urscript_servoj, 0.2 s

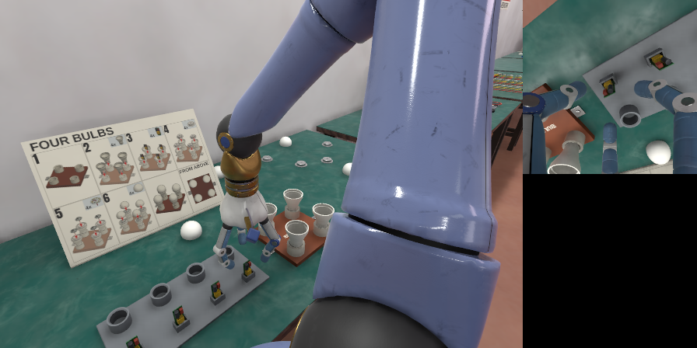R joints -109 -31 -122 129 -41 41 -17, 381 -129 79, 0 0 -100, 84 54 0, 63, tips 0 -39 146, 35 20 146, -34 20 147. Torso joints 497. Base. Camera 24 125 491, 68 -57 -47, -65 -76 -2
servoj([-1.8995, -0.5375, -2.1376, 2.2522, -0.7190, 0.7176, -0.2930])
rq_move(143)
set_thumb([0.000, -0.039, 0.146])
set_index([0.035, 0.020, 0.146])
set_middle([-0.034, 0.020, 0.147])
set_torso([0.497])
set_base([0.000, 0.000, 0.0000])

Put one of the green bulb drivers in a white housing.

servoj([-1.9350, -0.5623, -2.1795, 2.2636, -0.7645, 0.6865, -0.2526])
rq_move(180)
set_thumb([0.000, -0.026, 0.146])
set_index([0.025, 0.014, 0.146])
set_middle([-0.024, 0.014, 0.147])
